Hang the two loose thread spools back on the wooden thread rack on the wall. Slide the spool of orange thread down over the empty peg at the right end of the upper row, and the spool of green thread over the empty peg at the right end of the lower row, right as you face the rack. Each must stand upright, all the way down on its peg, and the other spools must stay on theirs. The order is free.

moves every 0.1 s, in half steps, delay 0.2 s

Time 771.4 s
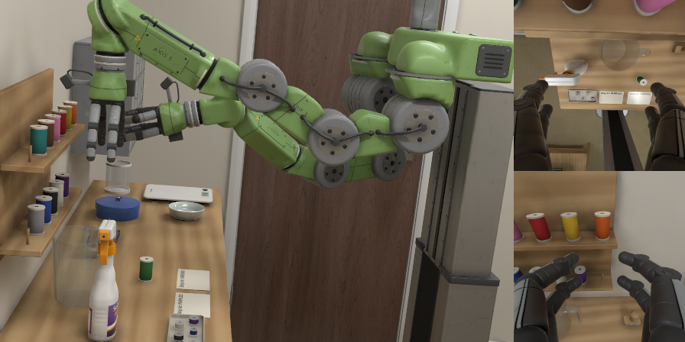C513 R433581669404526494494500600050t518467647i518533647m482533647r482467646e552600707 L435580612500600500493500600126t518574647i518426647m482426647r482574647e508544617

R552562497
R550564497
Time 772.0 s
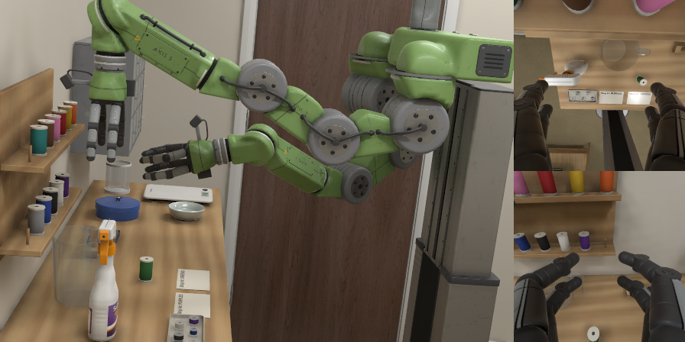C513 R451601668404526494494500600050t518467647i518533647m482533647r482467646e569610714 L435580613500600500493500600126t518574647i518426647m482426647r482574647e508544617

R538572496
R534572496
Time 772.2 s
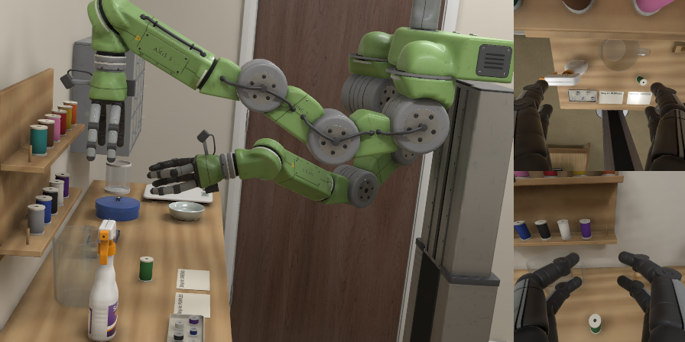C513 R455609667404526494494500600050t518467647i518533647m482533647r482467646e573613717 L435580613500600500493500600126t518574647i518426647m482426647r482574647e508544617

R532574496
R526574493
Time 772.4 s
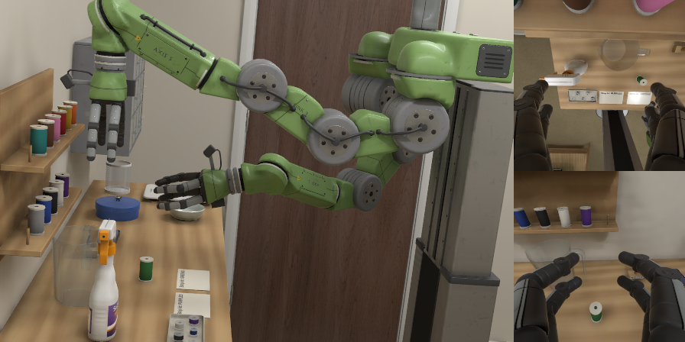C513 R459617666404526494494500600050t518467647i518533647m482533647r482467646e576615719 L435580613500600500493500600126t518574647i518426647m482426647r482574647e508544617

R518570495
R514564495
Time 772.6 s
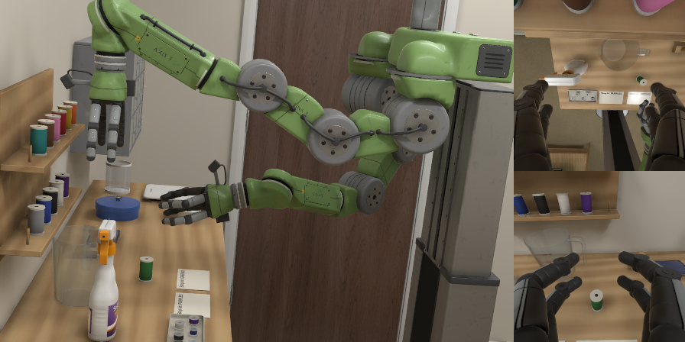C513 R462625666404526494494500600050t518467647i518533647m482533647r482467646e579618721 L435580613500600500493500600126t518574647i518426647m482426647r482574647e508544617

R514558495
R510554497
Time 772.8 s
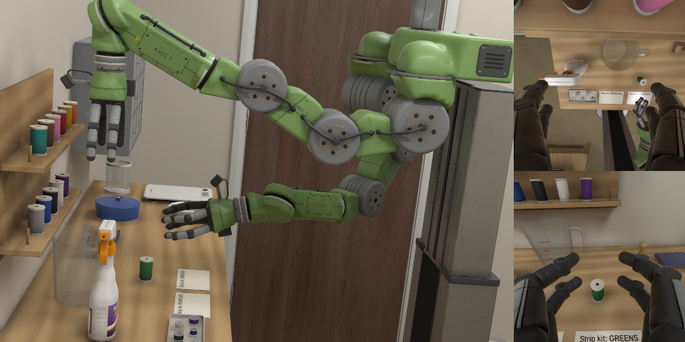C513 R464633665403526494494500600050t518467647i518533647m482533647r482467646e580620722 L435580613500600500493500600126t518574647i518426647m482426647r482574647e508544617

R504550498
R500548498
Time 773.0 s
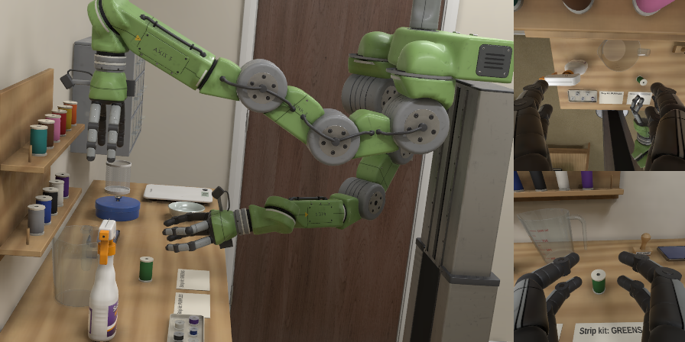C513 R465639664403526494494500600050t518467647i518533647m482533647r482467646e580622723 L435580613500600500493500600126t518574647i518426647m482426647r482574647e508544617

R496544498
R492536500
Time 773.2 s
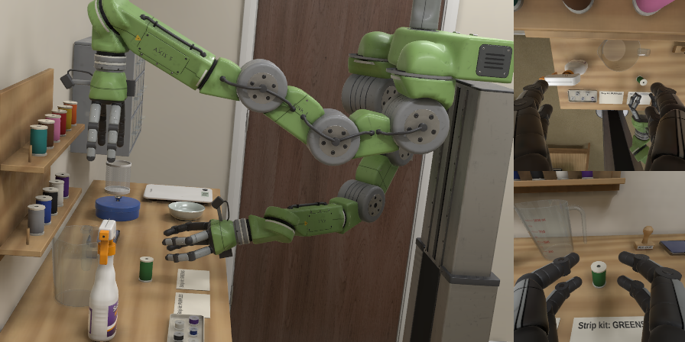C513 R465645664403525494494500600050t518467647i518533647m482533647r482467646e580623723 L435580613500600500493500600126t518574647i518426647m482426647r482574647e508544617

R490532499
R488524499
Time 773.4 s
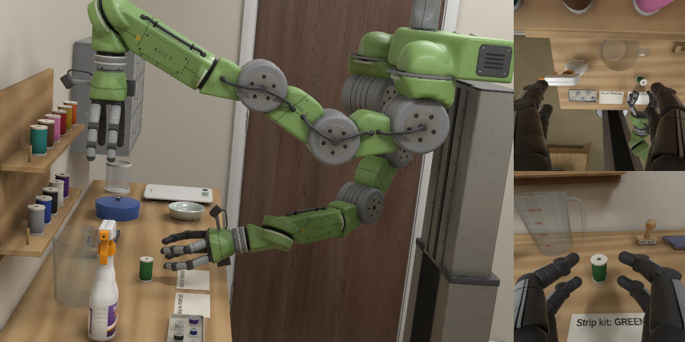C513 R464650664403526494494500600050t518467647i518533647m482533647r482467646e579625722 L435580613500600500493500600126t518574647i518426647m482426647r482574647e508544617

R488516499
R490512501
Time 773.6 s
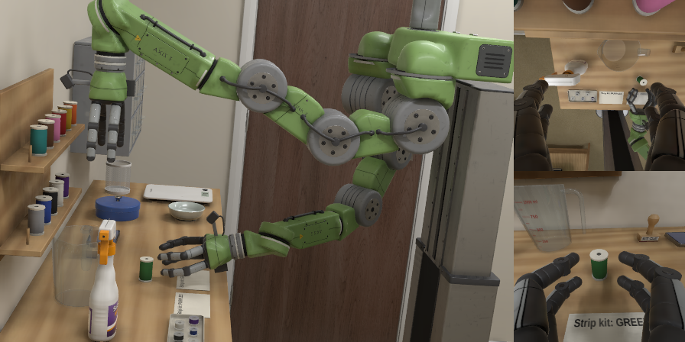C513 R463653664404526494494500600050t518467647i518533647m482533647r482467646e578626721 L435580613500600500493500600126t518574647i518426647m482426647r482574647e508544617

R492508502
R494504500
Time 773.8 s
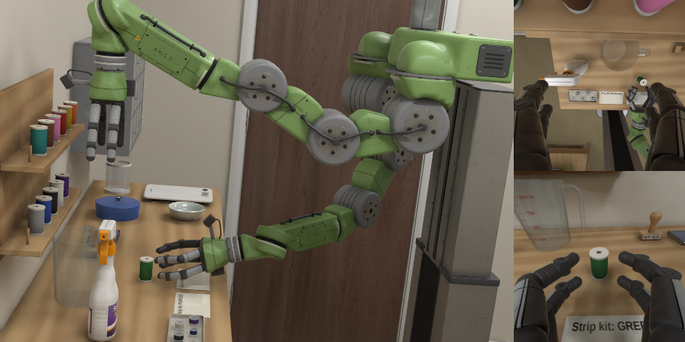C513 R461655663403526494494500600050t518467647i518533647m482533647r482467646e577626720 L435580612500600500493500600126t518574647i518426647m482426647r482574647e508544617

R498502500
R500502500
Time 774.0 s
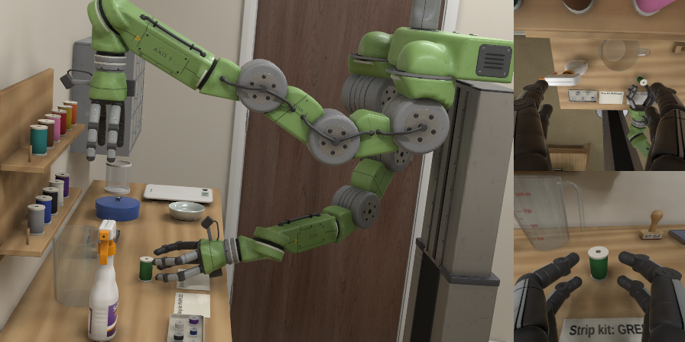C513 R460656663403526494494500600050t518467647i518533647m482533647r482467646e577627719 L435580612500600500493500600126t518574647i518426647m482426647r482574647e508544617

hold
hold
